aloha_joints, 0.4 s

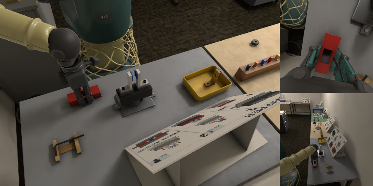R joints 130 43 53 120 -69 -71 -31, 621 -161 23, 0 0 -100, 100 10 0, 37. Torso joints 465. Camera 1069 -88 601, -55 17 -81, 30 96 0
[2.261, 0.758, 0.932, 2.101, -1.200, -1.237, -0.547, 0.33, 0.465]

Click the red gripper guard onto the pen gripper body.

[2.268, 0.758, 0.934, 2.100, -1.194, -1.240, -0.549, 0.00, 0.465]
